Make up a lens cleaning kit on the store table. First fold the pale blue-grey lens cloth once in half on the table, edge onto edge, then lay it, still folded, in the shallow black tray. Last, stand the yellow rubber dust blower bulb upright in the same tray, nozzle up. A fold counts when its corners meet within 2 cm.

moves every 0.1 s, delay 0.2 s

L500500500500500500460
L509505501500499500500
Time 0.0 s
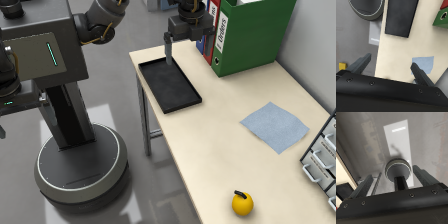C548 R415632355500600500406500467110e354559395 L516622412500600500594500533110e492558471

L523512504500497500500e503502498
L537521506500495500500e506505496
L546526508500494500500e511509494
L550528508500494500500
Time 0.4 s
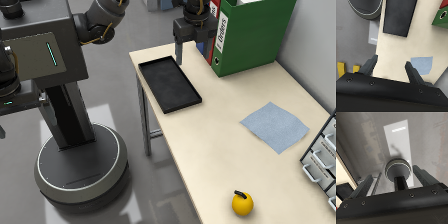C548 R415632355500600500406500467110e354559395 L521625413500600500594500535070e493559471

L551528508500494500500
L551528508500494499500
L551528508500493499500
L551529508500493499500
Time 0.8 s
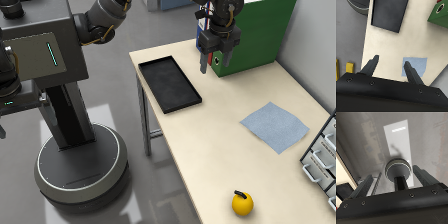C548 R415632355500600500406500467110e354559395 L542636416499600500590501543070e500566466

L551529508500493499500
L551529508500494499500
L551528508500494499500
L550527508500494499500
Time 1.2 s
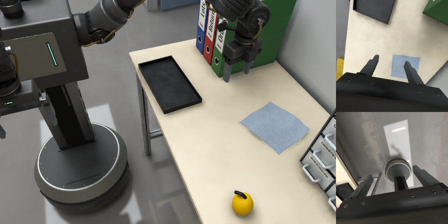C548 R415632355500600500406500467110e354559395 L558646418499600500586500550070e506573460

L548527508500494499500
L543524507500495499500
L535520505499495500500
L524512503
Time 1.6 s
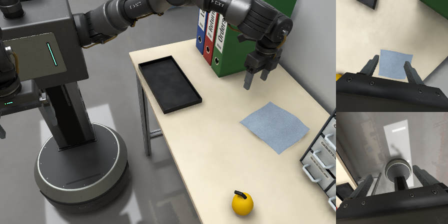C548 R415632355500600500406500467110e354559395 L578657421500600501582500557070e514591446

hold
L503501500500500499500
hold
hold
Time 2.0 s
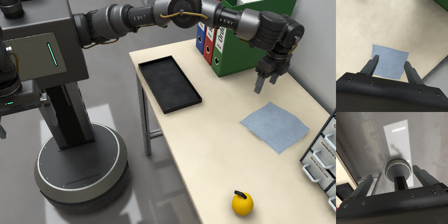C548 R415632355500600500406500467110e354559395 L585660422499600500580501560070e517598443

L502517497
L503536493500499500500
L504552491
L504554491
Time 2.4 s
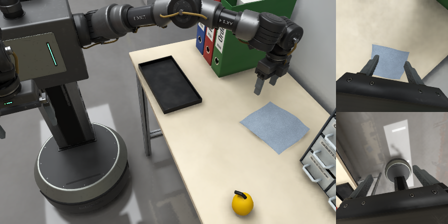C548 R415632355500600500406500467110e354559395 L585666421500600500580500560070e518601443

L503549495
L501538497
L500522499
hold
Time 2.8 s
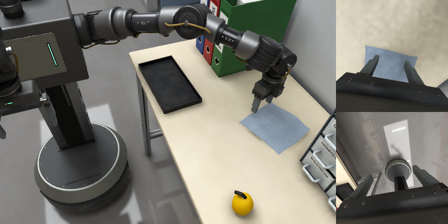C548 R415632355500600500406500467110e354559395 L586683419500600501580500560070e521609443

hold
hold
hold
hold
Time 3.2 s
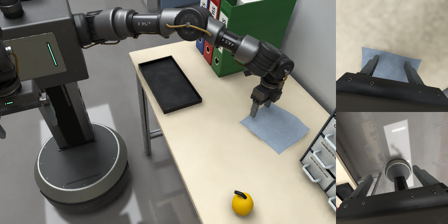C548 R415632355500600500406500467110e354559395 L586687418500600500580500560070e522612444

hold
L499502500
L499504500
L500506501
L500507500
L500507500
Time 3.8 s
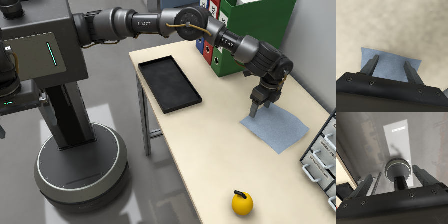C548 R415632355500600500406500467110e354559395 L586688419500600500580500560070e522612444

L499506499
L499506500
L500506500500500499500
L500506501
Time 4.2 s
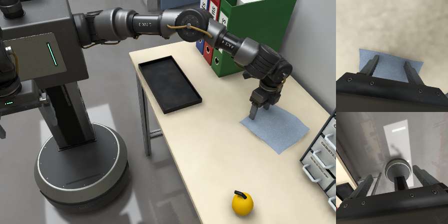C548 R415632355500600500406500467110e354559395 L586691418500600500580500560070e523613444

L500500500500500500500
hold
hold
hold
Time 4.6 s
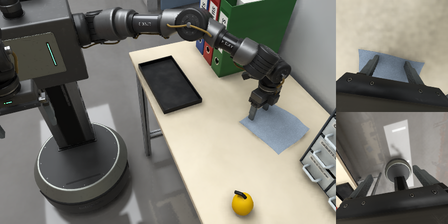C548 R415632355500600500406500467110e354559395 L586691418500600500580500560070e523613445

hold
hold
L500500500500500500490
L500501501500500500490
L500501501500500500490
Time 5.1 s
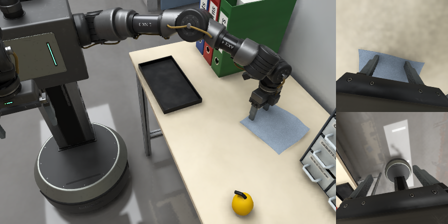C548 R415632355500600500406500467110e354559395 L586691418500600500580500560070e523613444

L500502500500500500490
L500502500500500500490
L500503500500500500490
L500503500500500500490
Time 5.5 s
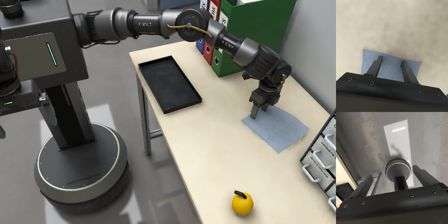C548 R415632355500600500406500467110e354559395 L586691419500600500580500560049e523613445

L500503500500500500490
L500503500500500500490
L501503501500500500490
L501503501501500500490
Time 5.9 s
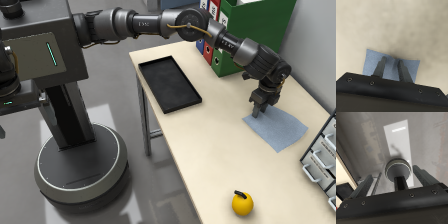C548 R415632355500600500406500467110e354559395 L586691418500600500580500560029e523613445

L501503501501500500490
L500503500500500500490
L500504500500500500494
L500503500500500500495
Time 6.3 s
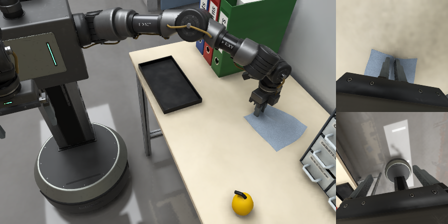C548 R415632355500600500406500467110e354559395 L586691419500600500580500560010e523613445

hold
hold
L500504500
hold
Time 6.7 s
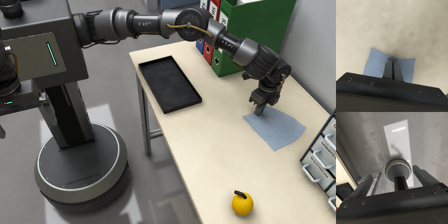C548 R415632355500600500406500467110e354559395 L586691419501600500580500560002e523613445

L500503500
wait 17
L500504500
hold
L500503500
hold
hold
hold
hold
hold
hold
hold
hold
hold
hold
hold
hold
L500504500
hold
L500503500
hold
hold
hold
L494490500
L485479499
L468478498500499500500
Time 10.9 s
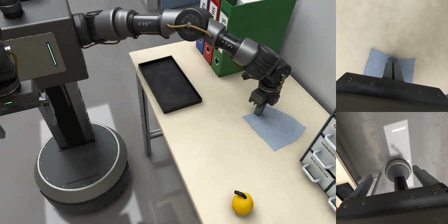C548 R415632355500600500406500467110e354559395 L586691419500600500580500560002e523613445

L450487497
L439495496
L438498496
L442502501
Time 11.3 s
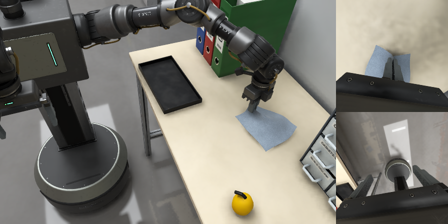C548 R415632355500600500406500467110e354559395 L573685418501600500579500561002e523599459

L447506507
L459512509
L474517509
L488514505
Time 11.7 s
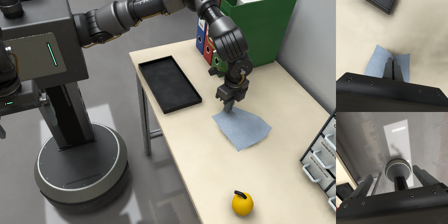C548 R415632355500600500406500467110e354559395 L552686419501600500579499561002e524598473

hold
L499502500500500501500
L499500500
hold
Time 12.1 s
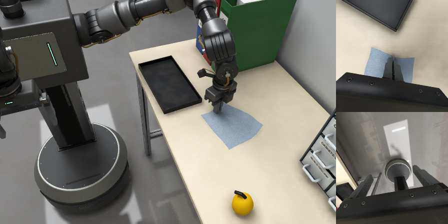C548 R415632355500600500406500467110e354559395 L547690421501600500579500561002e525600475

L500500500500500500540
L500500500500500500540
L500498500500500500540
L500495500500500500540
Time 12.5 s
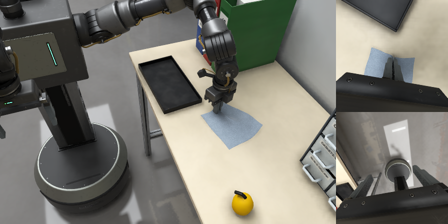C548 R415632355500600500406500467110e354559395 L547690421500600500579500561002e525600475

L500492500500500500540
L499483500500500500540
L499472500500500500540e492482501
L503463495500500500540e487472492
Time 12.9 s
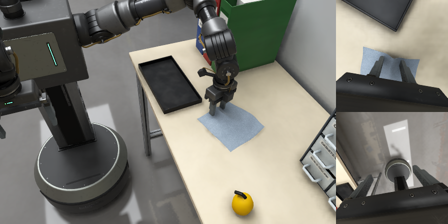C548 R415632355500600500406500467110e354559395 L547688421500600500579500561058e524598475

L510461487500500500530e484470479
L519470475
L527485465
L531498460
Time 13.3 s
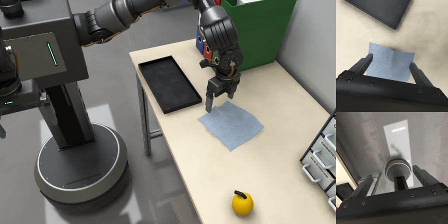C548 R415632356500600500406500467110e354559395 L549675418500600500579500561110e519589469

L531503461
L527503465
L522502472
L514501481
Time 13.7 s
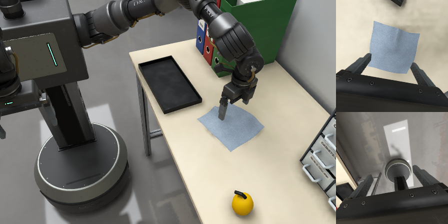C548 R415632355500600500406500467110e354559395 L559673405499600500579501561110e516591452

L507500491
hold
hold
hold
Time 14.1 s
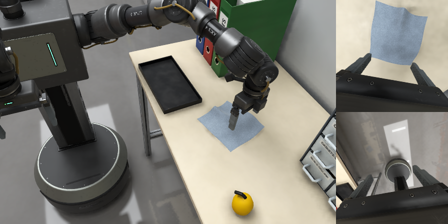C548 R415632355500600500406500467110e354559395 L565674397499600500579500561110e514596438

L501512499500501500500
L502524498
L502534499500501500500
L502535499
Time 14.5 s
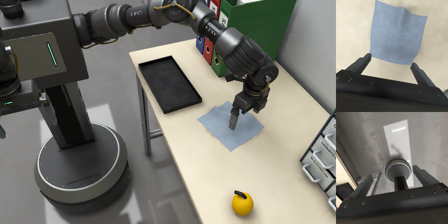C548 R415632355500600500406500467110e354559395 L565676397500600500580500560110e515598438

L501531500
L500524500
L499514500
hold
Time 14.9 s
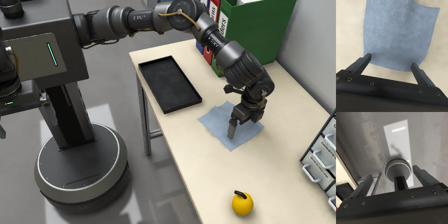C548 R415632355500600500406500467110e354559395 L566688396500600500580500560110e518604439

hold
L500499500
hold
hold
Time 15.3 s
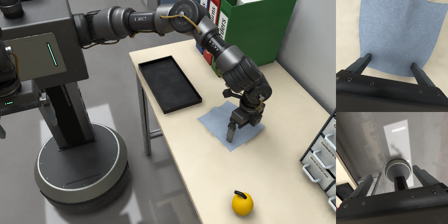C548 R415632355500600500406500467110e354559395 L566691397500600500580500560110e518605439

hold
L500500500500500500490
L500502500500500500490
L500503500500500500490
L499504500
L499504500500500500490
L500504500500500500490
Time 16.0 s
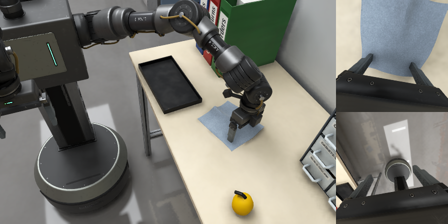C548 R415632355500600500406500467110e354559395 L566691396500600500580500560100e518605439

L501503501500500500490
L501503501500500500490
L500504501500500500490
L500504500501500500490
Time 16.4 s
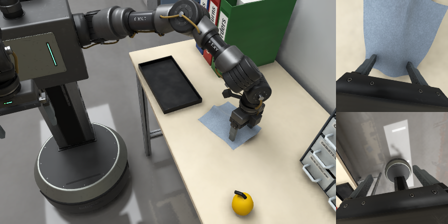C548 R415632355500600500406500467110e354559395 L566691396500600500580500560080e518605439

L500503500501500500490
L500503500500500500490
L501504501500500500490
L501504501500500500490
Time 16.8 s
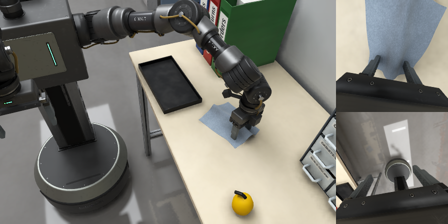C548 R415632355500600500406500467110e354559395 L565691396500600500580500560061e518605439

L500503501501500500490
L500503501500500500490
L500504500500500500490
L501504501500500500490
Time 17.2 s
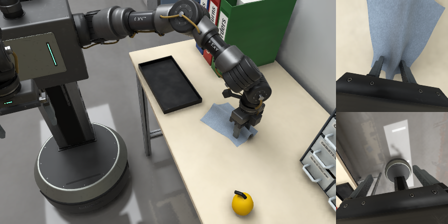C548 R415632355500600500406500467110e354559395 L565691396500600500580500560041e518605439

L501503500501500500490
L501503500501500500490
L500504500500500500490
L500504501500500500490
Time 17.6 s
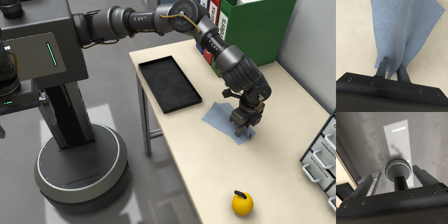C548 R415632356500600500406500467110e354559395 L566691396500600500580500560022e518605439

L500503501500500500493
L501503501500500500494
L500504500
hold
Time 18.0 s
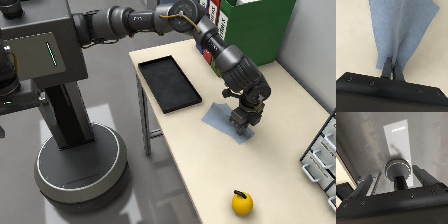C548 R415632356500600500406500467110e354559395 L566691396500600500580500560004e518605440

hold
L501503500
hold
hold
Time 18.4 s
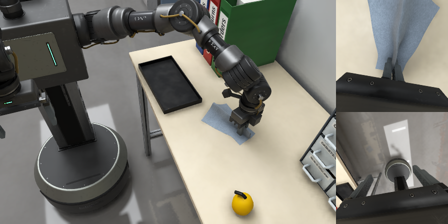C548 R415632355500600500406500467110e354559395 L566691396500600499580500560004e518605440

L500504500
hold
L500503500
hold
hold
L500504500
hold
L500503500
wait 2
L500504500
hold
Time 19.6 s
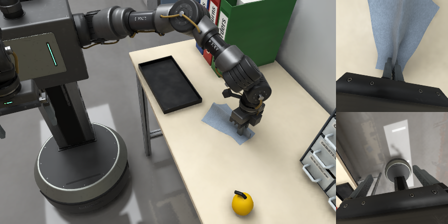C548 R415632355500600500406500467110e354559395 L566691396500600499580500560004e518605440

L500503500
hold
hold
hold
L500504500
hold
L500503500
hold
hold
L500504500
hold
L500503500
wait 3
L500504500
hold
hold
L500503500501500500540
L500501500501500500540
L500498500500500500540
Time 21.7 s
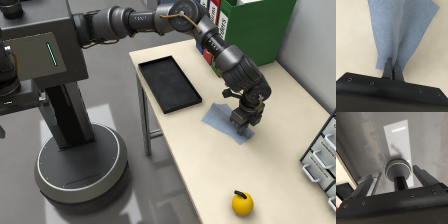C548 R415632355500600500406500467110e354559395 L566691396500600499580500560004e518605440

L500492500500500500540
L500480500500500500540
L499467501500500500540
L496459505500500500540
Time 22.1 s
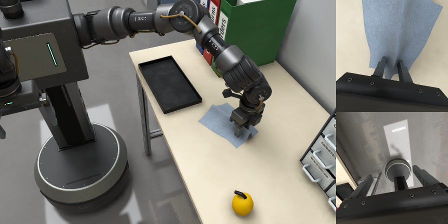C548 R415632355500600500406500467110e354559395 L566690396500600500580500560044e517603439

L491459511500500500540
L484471521501500500536
L478486529
L477497530
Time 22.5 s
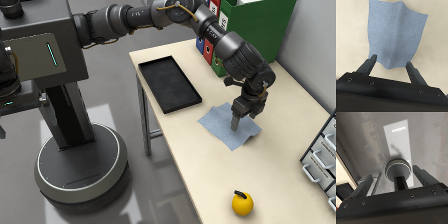C548 R415632355500600500406500467110e354559395 L564675399501600500580500559095e515594444

L481500524500500501500
L489500514
L495500505
hold
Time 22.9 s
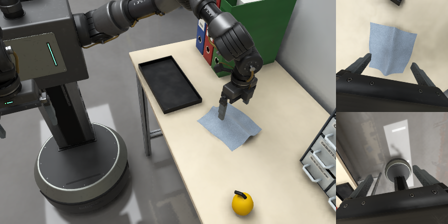C548 R415632356500600500406500467110e354559395 L556673409500600500580500560110e518590459

hold
hold
L491510508
L483521515
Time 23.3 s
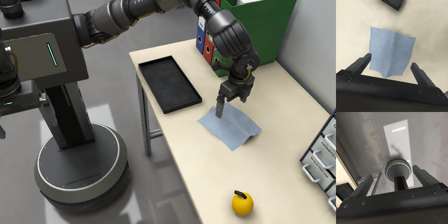C548 R415632355500600500406500467110e354559395 L556673410500600500580500560110e518590459

L478531519500499500500
L480533518
L486532511
L493528505
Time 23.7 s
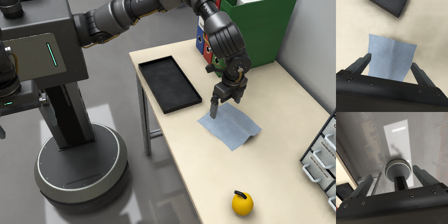C548 R415632355500600500406500467110e354559395 L550681415500600501580500560110e522594468

L498518501
hold
hold
hold
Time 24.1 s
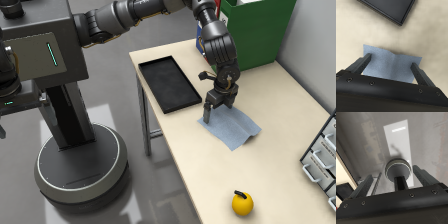C548 R415632355500600500406500467110e354559395 L548691417500600501580500560110e524598470

hold
L500500500500500500490
L500501500500500500490
L500502500500500500490
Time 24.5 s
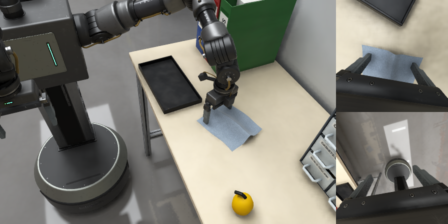C548 R415632355500600500406500467110e354559395 L548691417500600500580500560110e524598470

L499503500500500500490
L500504500500500500490
L500504500500500500490
L500503500
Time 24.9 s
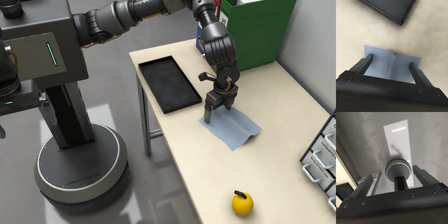C548 R415632355500600500406500467110e354559395 L547691417500600500580500560100e524598470

L500503501500500500490
L500503501500500500490
L500503501501500500490
L500504501501500500490
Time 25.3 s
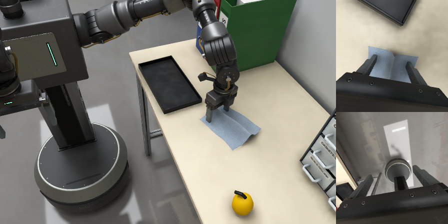C548 R415632355500600500406500467110e354559395 L547691417500600500580500560080e524598470

L501503500500500500490
L501503501500500500490
L501503501500500500490
L500504501501500500490
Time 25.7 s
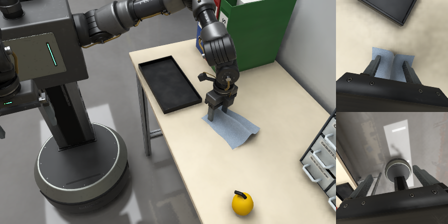C548 R415632355500600500406500467110e354559395 L547691417500600500580500560060e524598470

L500504500501500500490
L500503500501500500490
L501503501500500500490
L501503501500500500490
